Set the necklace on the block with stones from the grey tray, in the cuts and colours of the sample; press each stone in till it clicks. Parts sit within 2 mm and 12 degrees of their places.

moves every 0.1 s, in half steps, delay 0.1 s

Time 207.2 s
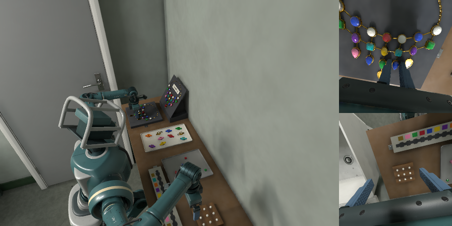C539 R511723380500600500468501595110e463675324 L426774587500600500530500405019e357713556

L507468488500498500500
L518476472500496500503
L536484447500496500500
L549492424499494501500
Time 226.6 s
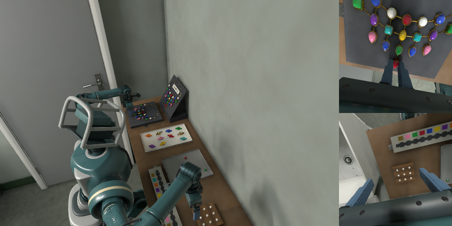C539 R511723380500600500468501595110e463675324 L414773591500600500531500405013e351711552

L500512500
hold
hold
hold
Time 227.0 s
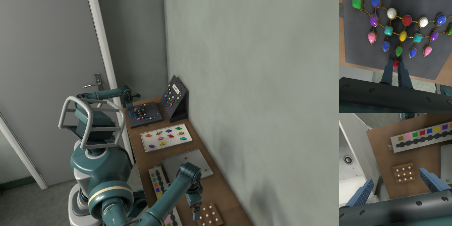C539 R511724380500600500468500595110e463675324 L415774591500600500531500405013e351711552

L500506500
L500500500
L500498500
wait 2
L501500499
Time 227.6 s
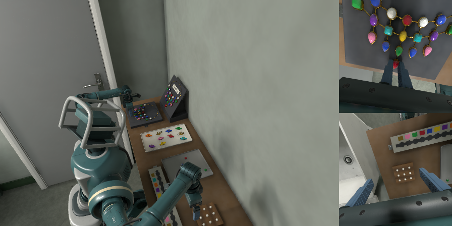C539 R511723380500600500468500595110e463675324 L415774591500600500531500405013e351711552

L501504499500500500514
L501504499500500500506
hold
hold
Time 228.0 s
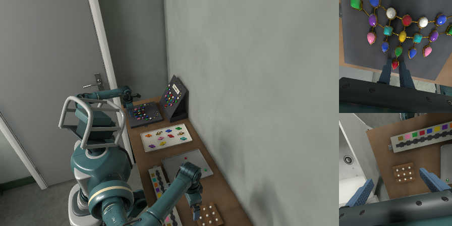C539 R511723380500600500468501595110e463675324 L415774591500600500531500405019e351711552

L499498501
L499482501
L500466500
L507462496
L516464493500500500540
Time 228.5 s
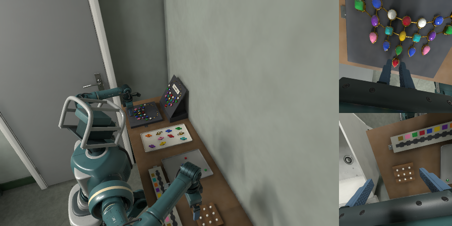C539 R511723380500600500468501595110e463675324 L415770591500600500531500405019e351710552

L537458487500500500540
L557448482500500500540
L564452478500500500540
L560462479499500501540
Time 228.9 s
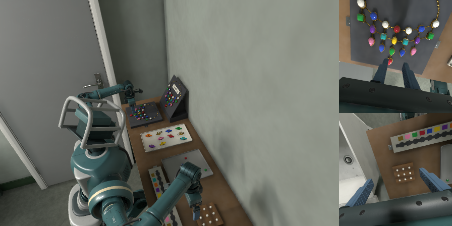C539 R511723380500600500468501595110e463675324 L422762588500600500531500405039e355711554

L559468481499500501540
L563466479500500500540
L577462474500500500540
L587460470500500500536
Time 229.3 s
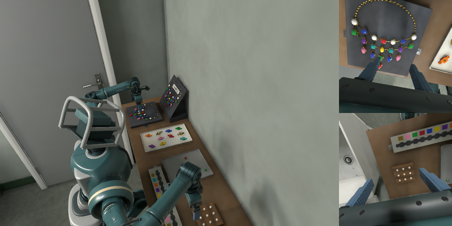C539 R511723380500600500468501595110e463675324 L435754584500600500531500405075e365714560

L574468474
L550480483
L523490492
hold
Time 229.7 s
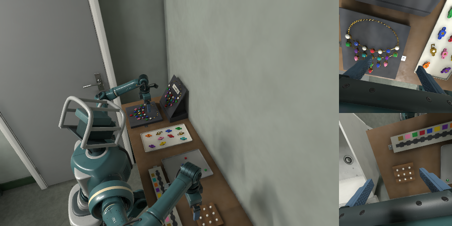C539 R511723380500600500468501595110e463675324 L450747579500600500532500405110e380717565

L500500500
hold
hold
hold
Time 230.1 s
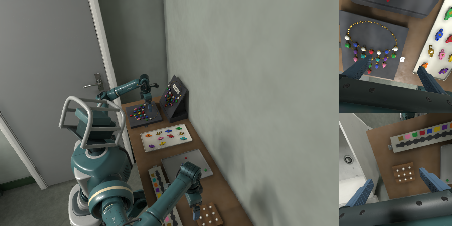C539 R511723380500600500468501595110e463675324 L451747579500600500532500405110e381718565

hold
hold
hold
hold
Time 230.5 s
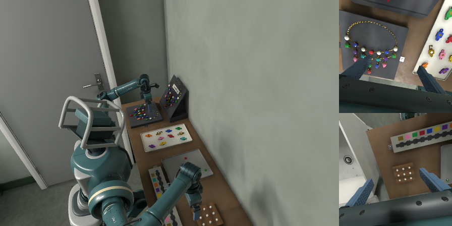C539 R511723380500600500468500595110e463675324 L451747579500600500531500405110e381718565

done
